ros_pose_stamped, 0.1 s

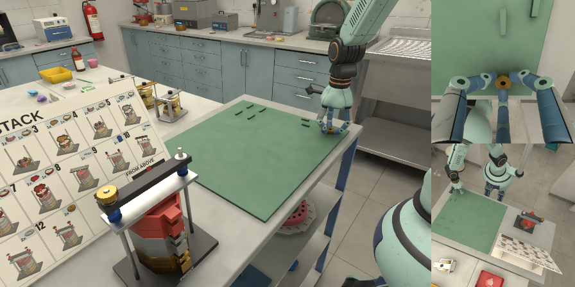R 306 -222 26, 0 0 -100, -49 -87 0, 23, tips 0 -19 146, 17 10 146, -17 10 146. Base. Camera 49 588 476, 59 -61 -53, -74 -67 -5
pose: {position: {x: 0.3056, y: -0.2216, z: 0.0260}, orientation: {x: -0.967, y: 0.256, z: -0.001, w: 0.000}}
gripper: {position: 0.0233}
thumb: {thumb_x: 0.0000, thumb_y: -0.0194, thumb_z: 0.1460}
index: {index_x: 0.0165, index_y: 0.0100, index_z: 0.1461}
middle: {middle_x: -0.0174, middle_y: 0.0103, middle_z: 0.1458}
base: {forward: 0.0000, left: 0.0000, turn_left: 0.000}

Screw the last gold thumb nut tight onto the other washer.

pose: {position: {x: 0.3064, y: -0.2196, z: 0.0403}, orientation: {x: -0.967, y: 0.256, z: -0.001, w: 0.000}}
gripper: {position: 0.0084}
thumb: {thumb_x: 0.0000, thumb_y: -0.0067, thumb_z: 0.1406}
index: {index_x: 0.0015, index_y: 0.0000, index_z: 0.1381}
middle: {middle_x: -0.0023, middle_y: 0.0016, middle_z: 0.1376}
base: {forward: -0.0002, left: 0.0000, turn_left: 0.000}
